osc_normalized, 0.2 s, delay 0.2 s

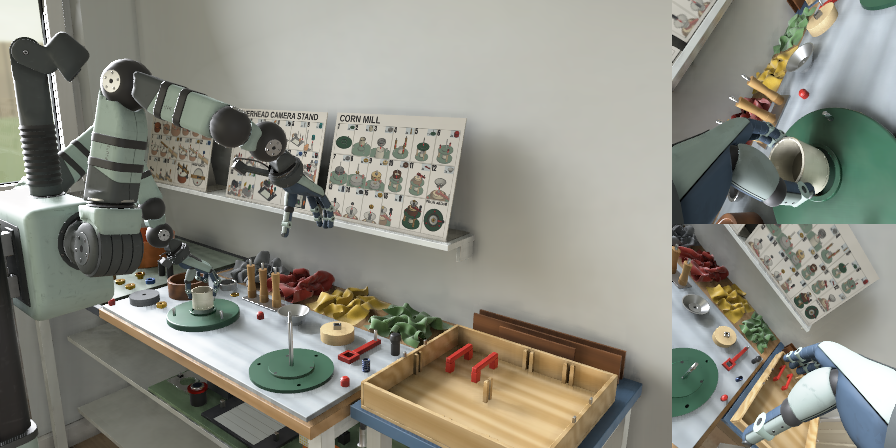R 369 -425 372, 0 0 -100, 100 0 0, 81, tips 13 -10 103, 18 89 104, 3 89 105, -11 90 102. L 449 76 81, 0 0 -100, -91 42 0, 51, tips 13 -8 104, 20 -70 105, 5 -71 105, -8 -36 47. Base. Camera -375 -1211 657, 70 66 -25, 68 -73 -1

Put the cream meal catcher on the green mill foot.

[0.000, 0.000, 0.000, 0.000, 0.000, 0.000, -1.00, 0.000, 0.000, 0.000, 0.000, 0.000, 0.000, 0.000, 0.000, 0.000, 0.000, 0.000, 0.000, 0.000, -0.006, -0.017, 0.000, 0.000, 0.000, 0.10, 0.000, 0.000, 0.000, 0.000, 0.000, 0.000, 0.000, 0.000, 0.000, 0.000, 0.000, 0.000, 0.000, 0.000, 0.000]
